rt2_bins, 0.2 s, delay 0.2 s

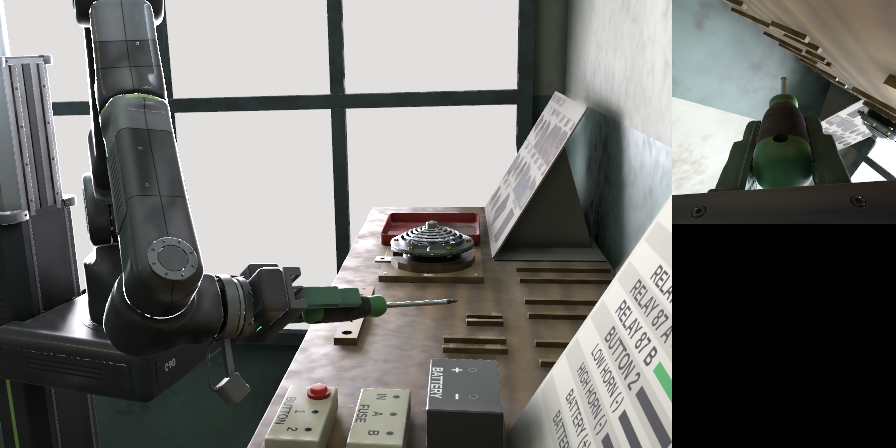R 507 -196 90, 62 76 -17, -68 43 -59, 31. Base. Camera 818 -948 378, -37 90 -23, 93 38 -4

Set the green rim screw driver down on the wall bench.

0 124 133 114 159 143 83 205 128 128 128
